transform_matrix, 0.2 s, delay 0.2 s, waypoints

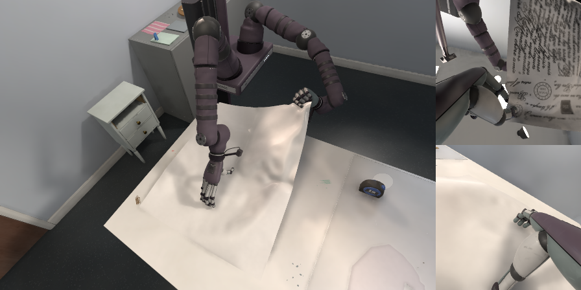R 390 -732 903, 21 -2 -98, 6 -100 3, 114, tips 15 -48 120, 21 134 124, 4 133 123, -12 134 119, -31 134 100. L 544 -328 1093, 19 -83 52, 93 -2 -38, 0, tips 15 -34 140, 16 -43 142, 7 -38 65, -9 -36 58, -23 -35 52. Camera 664 -994 1754, -40 42 -81, 83 54 -13
right matrix: 0.976 0.063 0.206 0.390 0.068 -0.998 -0.015 -0.732 0.205 0.029 -0.978 0.903; gripper: 0.114; thumb: 0.015 -0.048 0.120; index: 0.021 0.134 0.124; middle: 0.004 0.133 0.123; ring: -0.012 0.134 0.119; little: -0.031 0.134 0.100
left matrix: -0.322 0.927 0.194 0.544 -0.550 -0.017 -0.835 -0.328 -0.770 -0.376 0.515 1.093; gripper: 0.000; thumb: 0.015 -0.034 0.140; index: 0.016 -0.043 0.142; middle: 0.007 -0.038 0.065; ring: -0.009 -0.036 0.058; little: -0.023 -0.035 0.052

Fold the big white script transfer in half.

right matrix: 0.977 0.068 0.204 0.386 0.072 -0.997 -0.012 -0.722 0.203 0.027 -0.979 0.938; thumb: 0.016 -0.048 0.119; index: 0.022 0.133 0.124; middle: 0.004 0.133 0.125; little: -0.031 0.133 0.100
left matrix: -0.322 0.927 0.193 0.543 -0.550 -0.017 -0.835 -0.327 -0.770 -0.375 0.516 1.093; thumb: 0.016 -0.045 0.136; index: 0.017 -0.033 0.136; little: -0.023 -0.035 0.053
